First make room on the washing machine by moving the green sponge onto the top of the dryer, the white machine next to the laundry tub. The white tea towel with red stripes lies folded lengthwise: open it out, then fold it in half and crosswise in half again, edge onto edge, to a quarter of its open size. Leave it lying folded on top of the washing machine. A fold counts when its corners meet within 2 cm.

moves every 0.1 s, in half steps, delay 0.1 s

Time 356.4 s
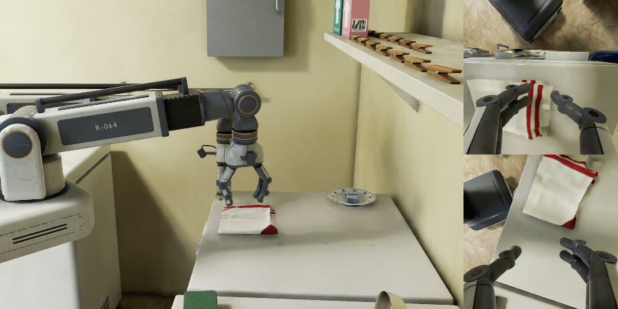C516 R511614538500600509592497538060t500461645i512538646m488538647e486556529 L499632594498599488511512599026t500522646i512478647m488478647e475571598

L501508498504500501500t500497500i500503500m500503500
L501508498504500499500t500497499i500502499m500502499
L501506498504500499500t500494499i500505499m500505499
L503506497504500499500t500499500i500501500m500501500
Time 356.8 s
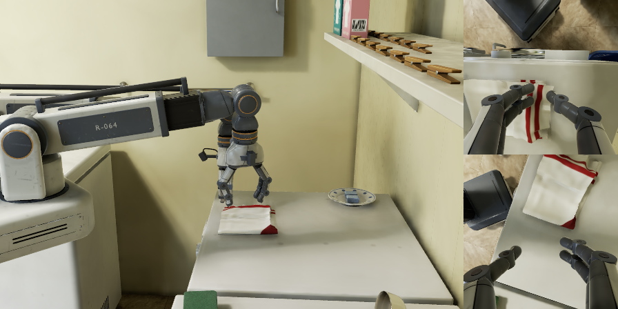C516 R511614538500600509592497538060t500461645i512538646m488538647e486556529 L500634593498600491511509599015t500516645i512484646m488484646e476573596

L503506497504500499500t500497499i500503499m500503499
L501506498504500499500t500502501i500500501m500500501
L501506498504500499500
L500510498
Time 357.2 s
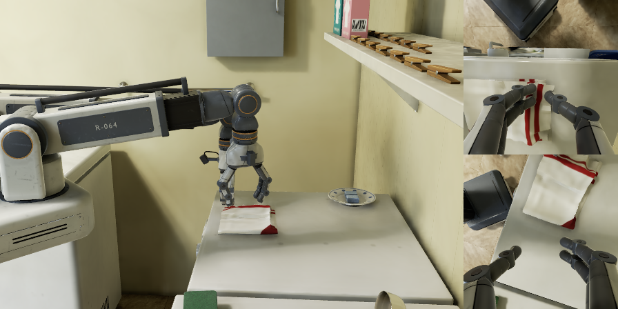C516 R511614538500600509592497538060t500461645i512538646m488538647e486556529 L501636593499600494511506599013t500515645i512485647m488485647e477574594

L500512498502500500500
L498514500
L498514500
L498512500
